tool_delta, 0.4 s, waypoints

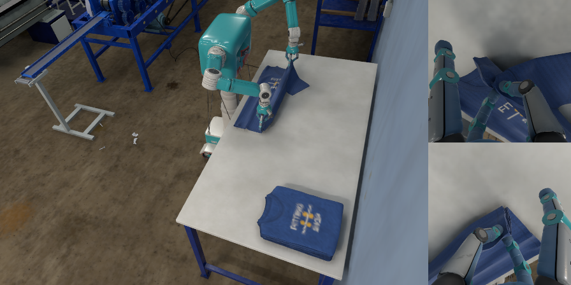R 151 1321 1357, 0 100 0, -92 0 40, 1, tips 0 -2 123, 76 0 122, 0 12 123, -75 0 122. L 400 1322 1928, -1 100 1, 92 1 -38, 1, tips 0 8 121, 85 0 118, 0 -7 120, -75 0 122. Base. Camera 1425, -8 74 67, 99 11 0

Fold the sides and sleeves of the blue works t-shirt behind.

R499522480501500500499t500517489i501500500m500476485r500500500 L502477480499499501499t500489493i501500499m500516490r500500500 B500500500
